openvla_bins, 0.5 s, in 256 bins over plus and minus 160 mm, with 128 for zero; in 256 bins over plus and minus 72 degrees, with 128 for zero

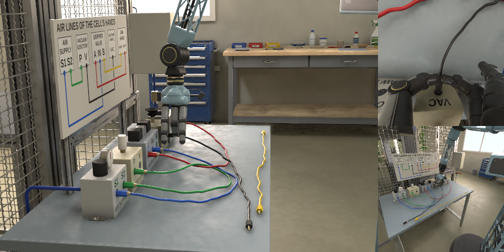R -44 32 1695, 2 99 10, -9 10 -99, 0, tips 0 -14 159, 30 95 176, 0 8 162, -30 95 176. Base. Camera 493, -2 -97 -24

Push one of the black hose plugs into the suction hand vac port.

115 126 130 128 128 128 1 128 128 128 128 128 128 128 128 128 128 128 128 128 128 128
